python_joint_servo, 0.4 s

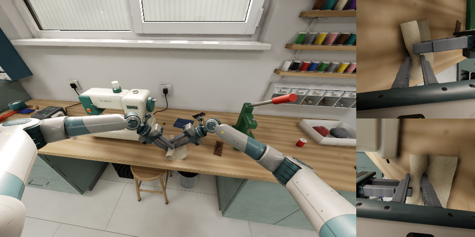R joints 58 23 -66 89 -89 56 -132, 620 95 30, -2 78 -62, 3 -62 -78, 31. L joints 78 50 -93 109 94 -45 57, 586 114 35, 11 -61 -78, 2 -79 62, 26. Torso joints 629. Base. Camera 140 11 588, 79 9 -61, 11 -99 0
right.servo_j([1.007, 0.396, -1.152, 1.560, -1.548, 0.982, -2.298])
right.gripper.move(0.031)
left.servo_j([1.362, 0.865, -1.629, 1.909, 1.648, -0.790, 0.992])
left.gripper.move(0.026)
torso.move(0.629)
base.move(0.000, 0.000, 0.000)

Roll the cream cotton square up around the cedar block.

right.servo_j([1.008, 0.394, -1.148, 1.558, -1.540, 0.983, -2.291])
right.gripper.move(0.046)
left.servo_j([1.360, 0.866, -1.627, 1.907, 1.656, -0.793, 0.984])
left.gripper.move(0.020)
